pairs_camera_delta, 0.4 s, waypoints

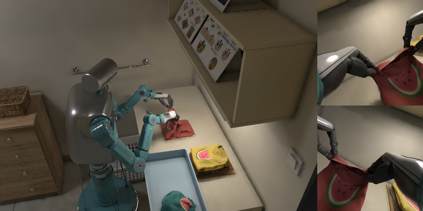R 105 93 1909, 38 37 85, 84 -53 -15, 1, tips 15 36 126, 22 51 126, 4 52 126. L 80 9 2021, 53 81 25, -85 49 20, 0, tips 15 -38 126, 22 -51 126, 4 -50 126. Base. Camera 1378, -3 -80 -60

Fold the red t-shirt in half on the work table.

R: position x=+33 y=+5 z=+13 rotation rx=-1.4 ry=-3.2 rz=+4.4 grip=-1 thumb thumb_x=+1 thumb_y=+22 thumb_z=-8 index index_x=-2 index_y=-13 index_z=-5 middle middle_x=+1 middle_y=-7 middle_z=-4 | L: position x=+30 y=+5 z=+14 rotation rx=-1.4 ry=-3.7 rz=+4.2 thumb thumb_x=+2 thumb_y=-21 thumb_z=-7 index index_x=-2 index_y=+13 index_z=-5 middle middle_x=+1 middle_y=+6 middle_z=-3 | base forward=+0 left=+0 turn_left=+0.0
